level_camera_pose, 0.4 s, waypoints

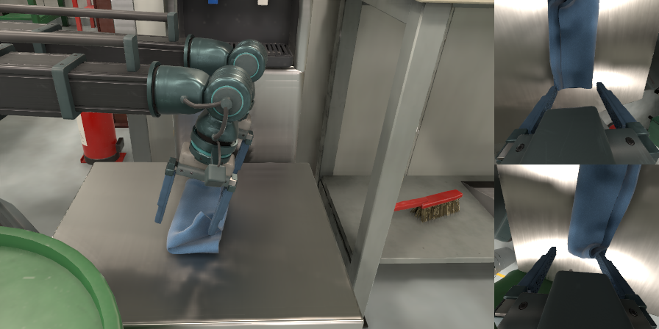R -89 422 507, -29 96 -1, 95 29 4, 80. L -62 422 664, -29 96 -1, -95 -29 -5, 80. Camera 909, 2 52 85, 100 -3 0
R478606377471596499595529504080 L485606416471596499405471495080

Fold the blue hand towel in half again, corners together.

R479606377471596499595529504080 L486606416472596499404472495080
